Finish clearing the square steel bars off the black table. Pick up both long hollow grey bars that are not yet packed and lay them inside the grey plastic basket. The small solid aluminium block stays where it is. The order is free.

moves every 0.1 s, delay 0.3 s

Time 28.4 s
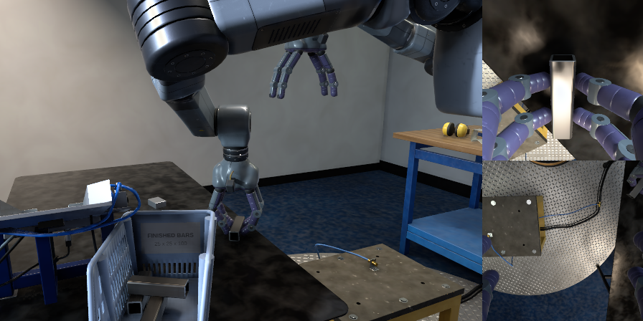C514 R541521530500600500409500458151t522413676i522587676m478587676r478413676e641497534 L495601481501600509401500516022t522520676i522479676m478480675r478520676e478493379

Lt500478490e502505497
Lm500529486e504510495
hold
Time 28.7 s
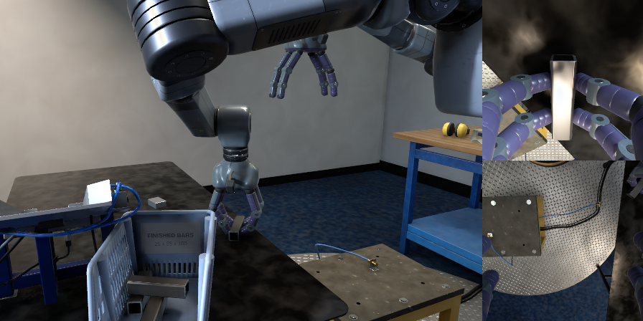C514 R541521530500600500409500458151t522413676i522587676m478587676r478413676e641497534 L495601481501600509401500516019t522519675i522481675m478481674r478519675e478493379

Le503507496
Le504509495
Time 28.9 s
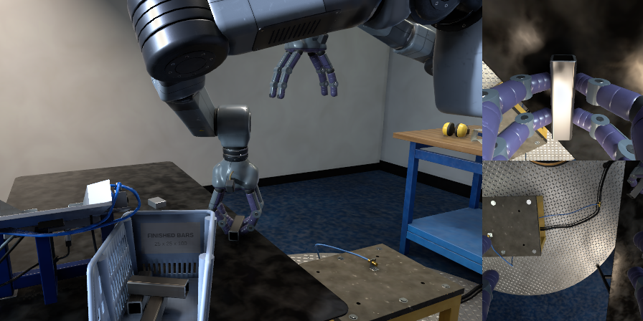C514 R541521530500600500409500458151t522413676i522587676m478587676r478413676e641497534 L494601481501600509401500516019t522519675i522481675m478481674r478519675e479494378

Le505511495
Le505511495
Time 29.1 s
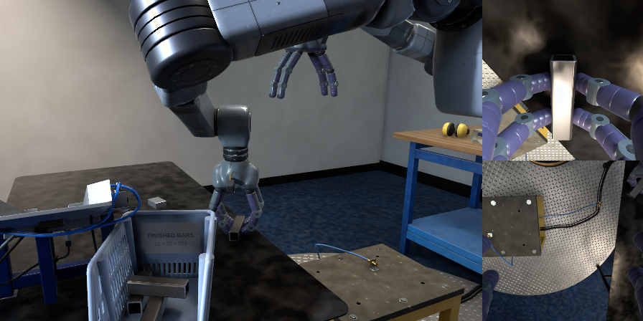C514 R541521530500600500409500458151t522413676i522587676m478587676r478413676e641497534 L495601481502600509401500516019t522519675i522481675m478481674r478519675e479496378

Le505511496
Le506512495
